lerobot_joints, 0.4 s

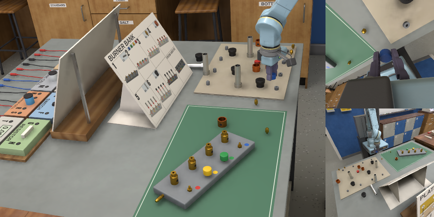R joints 23 16 9 133 -14 36 6, 395 -94 106, 0 0 -100, -43 -90 0, 24. Torso joints 517. Base. Camera 261 1320 860, 31 -80 -52, -95 -30 -11
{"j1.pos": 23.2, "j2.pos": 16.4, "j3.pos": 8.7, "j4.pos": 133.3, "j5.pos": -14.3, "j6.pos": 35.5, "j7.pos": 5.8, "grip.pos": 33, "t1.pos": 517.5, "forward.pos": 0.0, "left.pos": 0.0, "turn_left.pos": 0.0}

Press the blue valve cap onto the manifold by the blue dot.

{"j1.pos": 8.9, "j2.pos": 17.3, "j3.pos": 10.0, "j4.pos": 132.3, "j5.pos": -14.9, "j6.pos": 35.8, "j7.pos": 21.7, "grip.pos": 21, "t1.pos": 517.5, "forward.pos": 0.0, "left.pos": 0.0, "turn_left.pos": 0.0}
